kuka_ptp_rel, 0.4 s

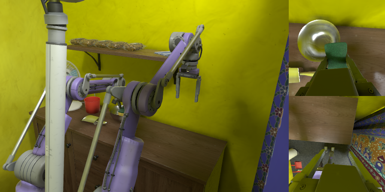R joints 0 19 55 0 81 0, 483 -176 1163, 0 0 -100, 0 -100 0, 80. L joints 11 36 94 2 59 -2, 664 316 908, 37 7 -93, 18 -98 0, 52. Torso joints 261. Camera -427 -512 1508, 80 50 -34, 53 -85 2

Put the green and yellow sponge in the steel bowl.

R: PTP_REL {A1 0.03, A2 -0.08, A3 0.03, A4 0.02, A5 -0.01, A6 -0.03}
L: PTP_REL {A1 4.52, A2 15.19, A3 -11.37, A4 0.62, A5 -2.24, A6 0.68}
L: GRIP(50.0)
